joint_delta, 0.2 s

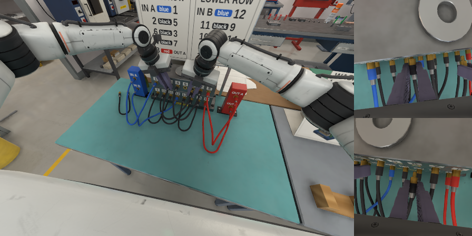R joints 83 10 -78 74 69 -81 71, 590 23 994, 31 17 -93, -10 -97 -21, 15. L joints 100 32 -107 74 105 -60 35, 624 144 992, 25 -27 -93, -10 -96 25, 15. Torso joints 405. Base. Head 10 52. Camera 142 14 1367, 61 11 -79, 17 -98 0

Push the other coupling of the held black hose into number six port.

R499499500494501501495485 L494492502484498508492485 B500500500 E500500
